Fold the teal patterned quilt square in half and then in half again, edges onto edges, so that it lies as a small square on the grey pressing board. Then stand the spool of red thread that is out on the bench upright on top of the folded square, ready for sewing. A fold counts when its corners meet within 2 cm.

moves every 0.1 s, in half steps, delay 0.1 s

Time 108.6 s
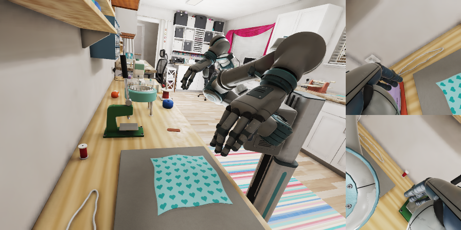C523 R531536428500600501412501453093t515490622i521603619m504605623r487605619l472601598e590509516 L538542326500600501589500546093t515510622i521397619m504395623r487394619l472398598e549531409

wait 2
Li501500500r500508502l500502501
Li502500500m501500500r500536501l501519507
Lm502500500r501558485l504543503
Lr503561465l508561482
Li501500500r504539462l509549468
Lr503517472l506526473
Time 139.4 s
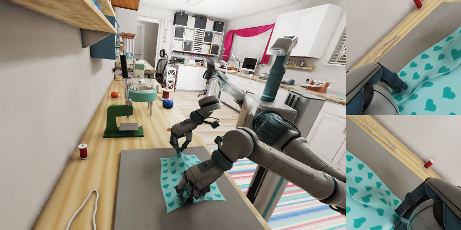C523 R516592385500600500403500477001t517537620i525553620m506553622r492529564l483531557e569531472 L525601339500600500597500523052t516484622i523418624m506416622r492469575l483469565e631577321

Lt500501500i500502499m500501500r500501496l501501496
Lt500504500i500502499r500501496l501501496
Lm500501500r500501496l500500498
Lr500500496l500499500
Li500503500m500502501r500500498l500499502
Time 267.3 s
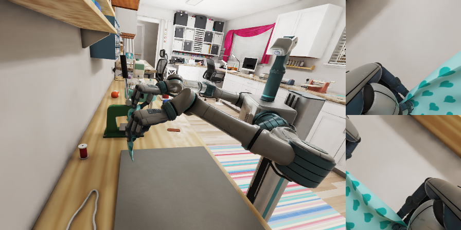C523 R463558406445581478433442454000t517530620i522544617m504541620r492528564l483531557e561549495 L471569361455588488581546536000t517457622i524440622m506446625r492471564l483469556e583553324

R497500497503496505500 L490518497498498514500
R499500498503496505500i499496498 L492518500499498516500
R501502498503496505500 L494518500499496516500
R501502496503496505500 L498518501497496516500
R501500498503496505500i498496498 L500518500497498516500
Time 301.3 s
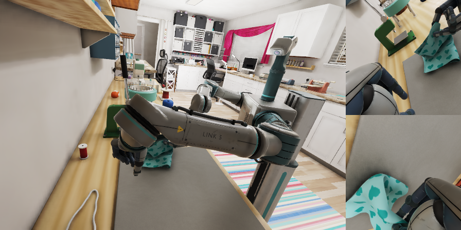C523 R502586379408533477540569440000t516531620i522544617m504541620r492528564l483531557e562546483 L480576336500600500546500411005t515470622i515435623m506464587r492468578l482468571e569546333

R499526468495502511500e501512475
R499528470497500511500
R500528473497500510500
R501528475498500508500
R503518484498500506500
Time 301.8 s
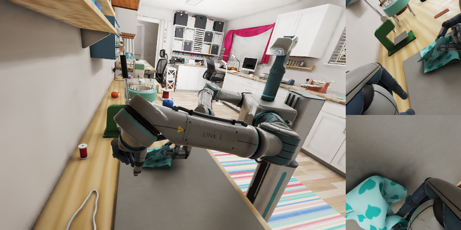C523 R502593371406524477533570437000t516531620i522544617m504541620r492528564l483531557e562549476 L480577336500600500546500411005t515470622i515435623m506464587r492468578l482468571e569546333

hold
hold
hold
hold
hold
R501504498508494494500
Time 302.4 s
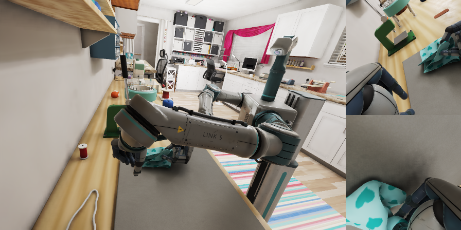C523 R502594370405522477532570436000t516531620i522544617m504541620r492528564l483531557e562549475 L480577336500600500546500411005t515470622i515435623m506464587r492468578l482468571e569546333

R501508496517488486500
R503508497522486484500
R503510497519488485500
R503506497511492491500
hold
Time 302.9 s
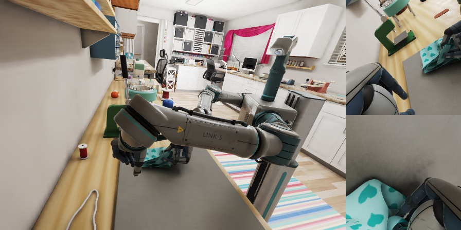C523 R503597369410535472544574450000t516531620i522544617m504541620r492528564l483531557e563550472 L480577336500600500546500411005t515470622i515435623m506464587r492468578l482468571e569546333

R500500500
hold
hold
R500496500t500505499i501503501m501504501r499501502l500500502
R500492500t499499501i502515504m501516503r499502506l500500505
R500490500t499495502i502522505m501525503r499501507l499501512
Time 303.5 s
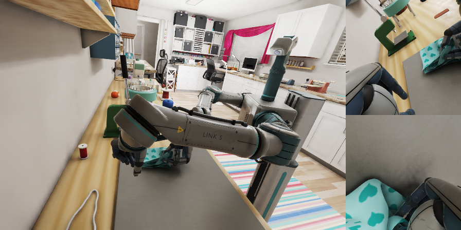C523 R503596369411536472546574451001t516532620i523549619m505547621r492529567l483531558e563550471 L480577336500600500546500411005t515470622i515435623m506464587r492468578l482468571e569546333

R500490500t499493502i501520504m501518501l500501508
R500488500i499513502m501515501r500500506e500500500
R500486500r500501504l500501502e500500500
R500488500l500501502
R501490498500498500500i500501500r500501503l500501505
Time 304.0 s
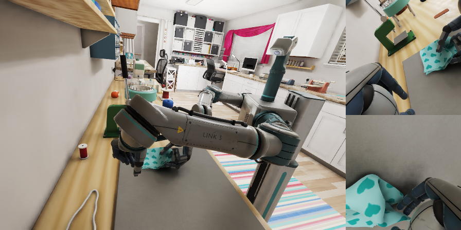C523 R503593369411536472546574451029t515525622i523570623m506570623r492530576l482532566e563550471 L480577336500600500546500411005t515470622i515435623m506464587r492468578l482468571e569546333

R509494490498490499500
R518498482498480499500
R523498478496474499500l500500501
R524498476496474499500
R528498477496476499500
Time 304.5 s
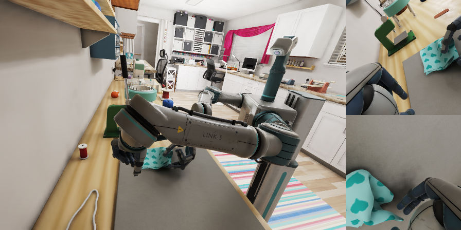C523 R508592364418536456554573458030t515525622i524570623m506570623r492531579l482532570e563552472 L480577336500600500546500411005t515470622i515435623m506464587r492468578l482468571e569546333

R530496478498476499500e496522499
R527496481499480498500
R522496484499484498500
R513498491500490500500
R505500497500496500500
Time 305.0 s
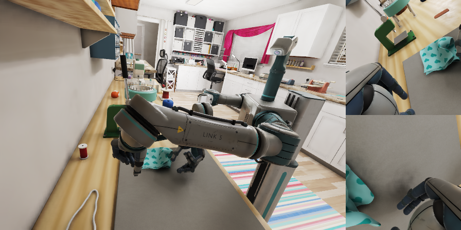C523 R515591359427536443561572467030t515525622i524570623m506570623r492531579l482532570e562556472 L480577336500600500546500411005t515470622i515435623m506464587r492468578l482468571e569546333

hold
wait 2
Lt500504501i500494500m500498504
Lt500516503i502481501m499488519
Lt500530502i504470499m499464533
Lt501531500i507470497m499444531
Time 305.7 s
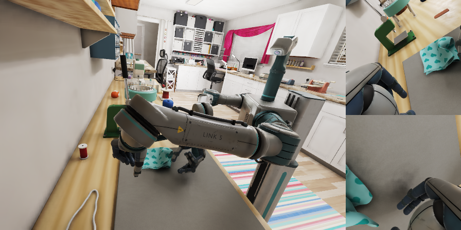C523 R515591359427536442562572467030t515525622i524570623m506570623r492531579l482532570e562556472 L480577336500600500546500411023t515479624i516423623m505457599r492468578l482468571e569546333

Lt500526498i506479496m501450518
Li505489497m501464504
Lt500507498m501483499
Lm501492499
R502496501 Lt500495500i500505502m501505500
